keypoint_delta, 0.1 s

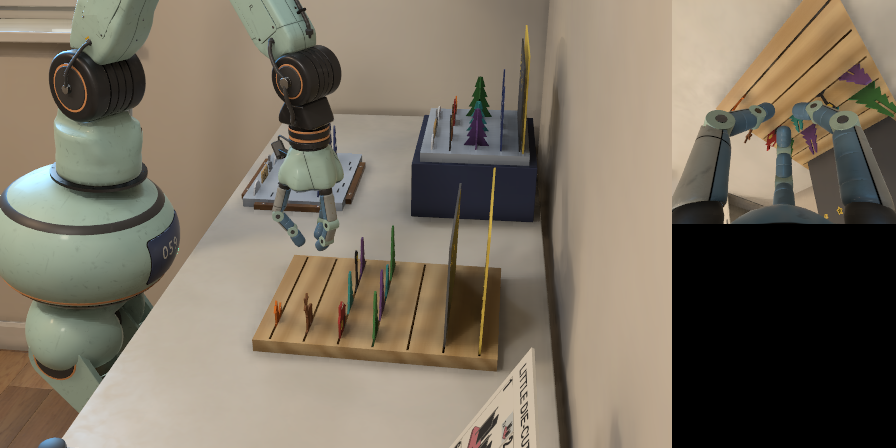R -49 586 1201, 0 100 1, 100 0 8, 24, tips 0 -20 146, 17 10 146, -17 10 146. Base. Camera 712, -1 43 90, 100 3 0

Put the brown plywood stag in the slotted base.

R499499451498500507498500491t500500500i500500500m500500500 B500500500
